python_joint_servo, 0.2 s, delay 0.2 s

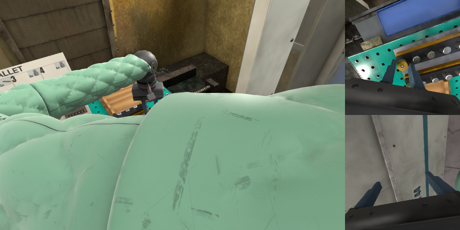R joints -28 53 -54 113 -69 -50 16, 240 -276 724, 81 8 -58, -57 -10 -81, 110. L joints 71 45 -93 106 72 -78 -143, 708 174 1018, 0 0 -100, 46 89 0, 31. Torso joints 930. Base. Camera 135 370 1568, 64 -32 -70, -49 -87 -4
right.servo_j([-0.495, 0.919, -0.947, 1.974, -1.200, -0.881, 0.285])
right.gripper.move(0.110)
left.servo_j([1.237, 0.780, -1.625, 1.856, 1.255, -1.364, -2.502])
left.gripper.move(0.031)
torso.move(0.930)
base.move(0.000, 0.000, 0.000)

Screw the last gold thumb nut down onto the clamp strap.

right.servo_j([-0.495, 0.919, -0.947, 1.975, -1.200, -0.882, 0.284])
left.servo_j([1.167, 0.781, -1.537, 1.858, 1.217, -1.412, -1.601])
